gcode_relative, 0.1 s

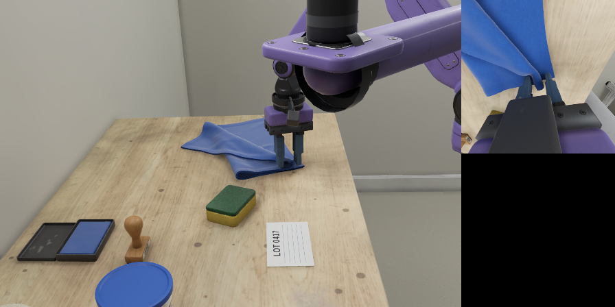R 483 61 26, 0 1 -100, -49 -87 -1, 30. Camera -199 759 509, 71 -56 -43, -64 -77 -6

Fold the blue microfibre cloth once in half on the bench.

G91 G1 X1.9 Y0.6 Z10.5
